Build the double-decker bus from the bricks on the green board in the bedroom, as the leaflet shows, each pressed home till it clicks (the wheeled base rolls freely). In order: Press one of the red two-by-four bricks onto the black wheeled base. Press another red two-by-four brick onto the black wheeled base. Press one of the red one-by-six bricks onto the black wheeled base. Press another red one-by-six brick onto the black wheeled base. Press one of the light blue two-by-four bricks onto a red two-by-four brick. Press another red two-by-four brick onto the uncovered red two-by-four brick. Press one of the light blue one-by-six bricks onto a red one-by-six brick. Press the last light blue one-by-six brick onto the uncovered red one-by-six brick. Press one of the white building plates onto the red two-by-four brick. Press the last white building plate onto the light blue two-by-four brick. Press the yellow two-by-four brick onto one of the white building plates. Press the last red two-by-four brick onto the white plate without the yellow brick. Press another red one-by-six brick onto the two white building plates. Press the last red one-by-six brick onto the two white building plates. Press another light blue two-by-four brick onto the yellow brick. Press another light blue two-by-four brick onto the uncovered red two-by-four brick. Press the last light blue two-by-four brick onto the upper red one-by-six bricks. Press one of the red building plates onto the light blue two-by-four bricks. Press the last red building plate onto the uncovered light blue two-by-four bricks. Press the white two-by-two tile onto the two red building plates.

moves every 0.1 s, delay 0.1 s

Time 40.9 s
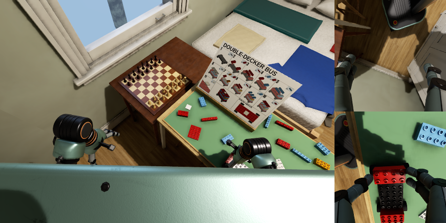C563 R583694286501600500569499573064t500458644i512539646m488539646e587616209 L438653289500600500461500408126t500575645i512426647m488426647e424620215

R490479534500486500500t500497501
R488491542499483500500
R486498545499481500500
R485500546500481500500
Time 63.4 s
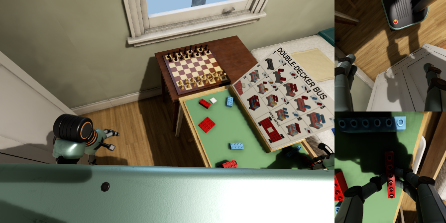C563 R678693278500600500587500549009t500487644i512513646m488513646e626592236 L437653289500600500461500408126t500575645i512426647m488426647e424620215

R488482495499500500500
R474481492497500500500
R460484491496500500500
R451488492496500500500
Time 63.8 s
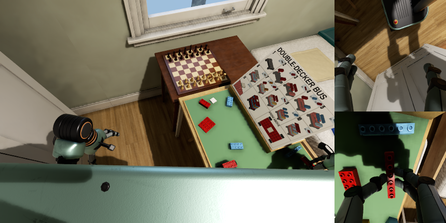C563 R671687276500600497587501549009t500487644i512513646m488513646e630584229 L437653289500600500461500408126t500575645i512426647m488426647e424620215

R448492496497501500500
R447495500498503500500
R447497503499504499500
R448499502500505499500
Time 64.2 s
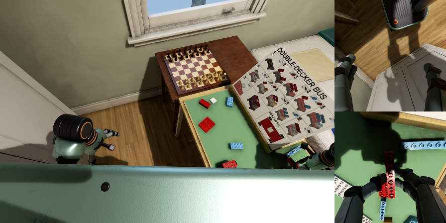C563 R650685274501600493588502547009t500487644i512513646m488513646e635570225 L437653289500600500461500408126t500575645i512426647m488426647e424620215

R448499499502505499500
R448498493503505499500
R449496490504505500500
R449495488504504500500
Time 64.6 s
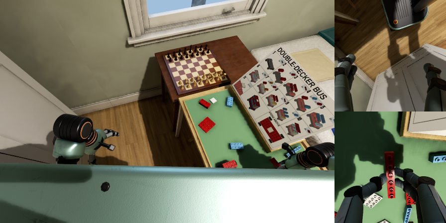C563 R629685273503600496591499541009t500487644i512513646m488513646e635568223 L437653289500600500461500408126t500575645i512426647m488426647e424620215

R449492487503504500500
R449490487503504500500
R451488488502504500500
R450487489501504500500
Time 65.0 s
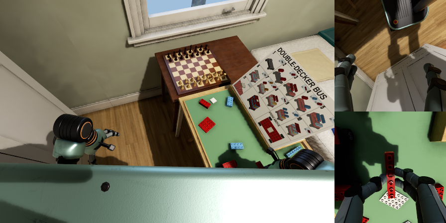C563 R606681268503600501593496535009t500487644i512513646m488513646e633570215 L437653289500600500461500408126t500575645i512426647m488426647e424620215

R452488491501503500500
R455491492500503500500
R463494494500502500500
R473497496
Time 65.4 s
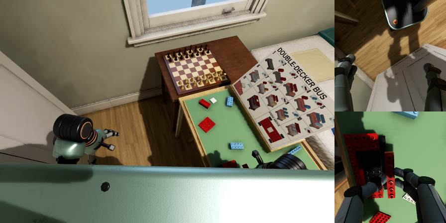C563 R590677265504600501595496532009t500487644i512513646m488513646e622582203 L437653289500600500461500408126t500575645i512426647m488426647e424620215

R484499497
hold
R498501500
hold
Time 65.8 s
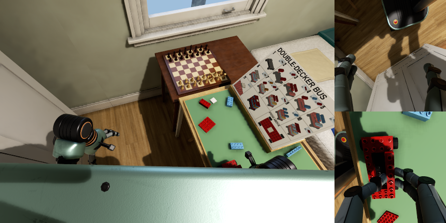C563 R585677265504600501595496531009t500487644i512513646m488513646e610591195 L438653289500600500461500408126t500575645i512426647m488426647e424620215

hold
R501503498497500498500
R501506496495500497500
R500507497
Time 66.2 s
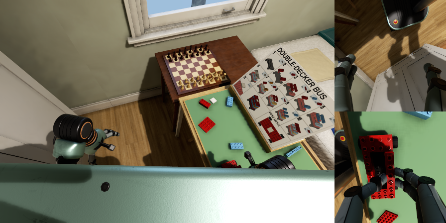C563 R585678264505600499595495531009t500487644i512513646m488513646e608592194 L437653289500600500461500408126t500575645i512426647m488426647e424620215

R499505498499500499500t500526486
R500504499
R500503500
R500502502
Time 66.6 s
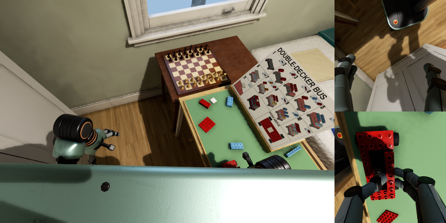C563 R585681263506600497595495532009t500487644i512513646m488513646e603597193 L438653289500600500461500408126t500575645i512426647m488426647e424620215

R499501503
R499502502501500500500
R499503501503500501500
R499505500503500501500
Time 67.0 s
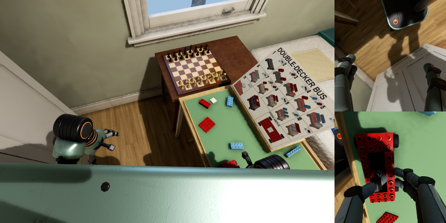C563 R585682264506600499595495531009t500487644i512513646m488513646e602597193 L438653289500600500461500408126t500575645i512426647m488426647e424620215

R500505500503500501500
R500504500
R500502500
R499501500501500500500
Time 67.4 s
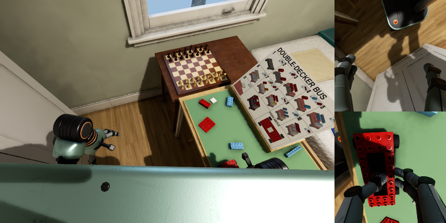C563 R585684264505600501595495531009t500487644i512513646m488513646e601597192 L438653289500600500461500408126t500575645i512426647m488426647e424620215

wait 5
R500500500
hold
R500500500
hold
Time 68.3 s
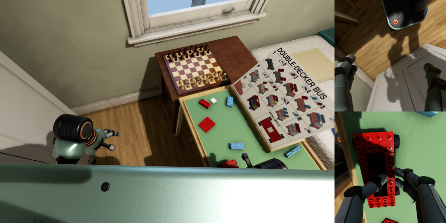C563 R585684264505600502595495531009t500487644i512513646m488513646e601597192 L438653289500600500461500408126t500575645i512426647m488426647e424620215

hold
R500500499i500476488
R500501499
R500502499
R500502500
R500503500
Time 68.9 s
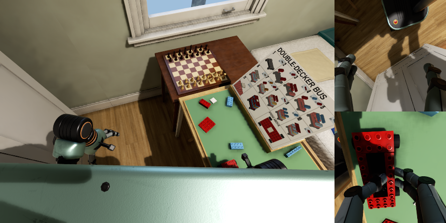C563 R585685264505600502595495531009t500487644i512513646m488513646e601597192 L438653289500600500461500408126t500575645i512426647m488426647e424620215

R500504500
R500506500
R500508499
R500509499
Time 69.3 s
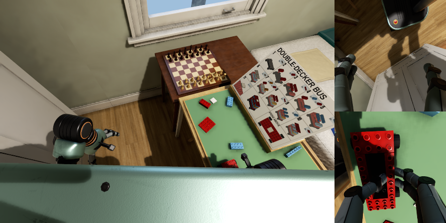C563 R585686265505600502595494531009t500487644i512513646m488513646e600598192 L438653289500600500461500408126t500575645i512426647m488426647e425620215

R500509499
Rt500527485i500477490
R501510498
hold
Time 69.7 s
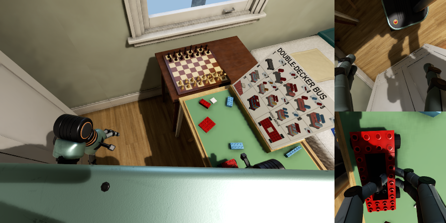C563 R585686265505600503595494531009t500488644i512514646m488514646e599599192 L438653289500600500461500408126t500575645i512426647m488426647e425620215

hold
R501507497
R501505497
R501504498
